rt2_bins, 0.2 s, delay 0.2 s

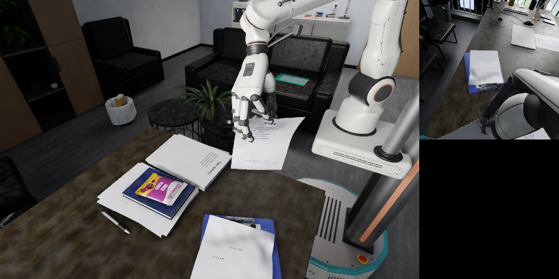R 325 404 1048, -39 -23 -89, 14 94 -30, 40, tips 20 56 176, 24 73 178, 6 162 176, -19 160 170, -40 153 142. Camera 173 1021 1416, 42 -68 -60, -86 -51 -1

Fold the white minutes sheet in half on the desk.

0 123 136 128 138 134 128 209 128 128 128 128 128 128 128 128 128 128 128 128 128 128 128
